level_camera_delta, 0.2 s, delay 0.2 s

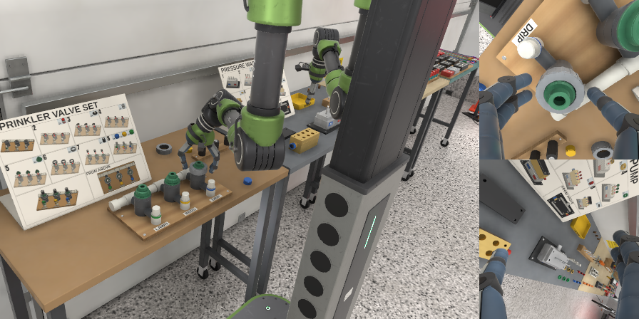R 332 533 1570, -8 71 70, -8 -71 70, 126, tips 0 -75 146, 12 74 147, -12 74 147. L -60 701 1132, 1 100 1, -100 1 -1, 69, tips 0 45 146, 12 -41 146, -12 -41 147. Camera 792, 5 50 86, 99 -11 0

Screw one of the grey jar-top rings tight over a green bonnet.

R500500500500500500500i500500500m500500500 L499499502499417501499t500500500i500499500m500500500
